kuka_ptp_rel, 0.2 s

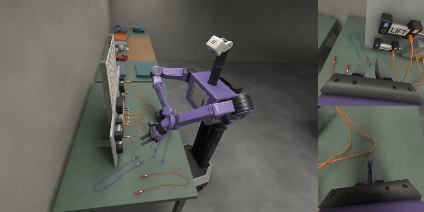R joints 97 17 58 115 30 138 127, 366 -173 19, 11 -74 -67, -99 -15 0, 11. L joints 154 30 17 116 -105 -21 -95, 604 213 203, 73 -15 -67, -20 -98 0, 28. Torso joints 742. Base. Camera 771 781 954, -31 -71 -64, -94 33 8

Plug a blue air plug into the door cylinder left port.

R: PTP_REL {A1 3.74, A2 1.58, A3 1.39, A4 3.07, A5 1.42, A6 1.14, A7 -1.95}
R: GRIP(0.4)
L: PTP_REL {A1 0.23, A2 0.18, A3 -0.02, A4 0.28, A5 -0.20, A6 -0.15, A7 0.20}
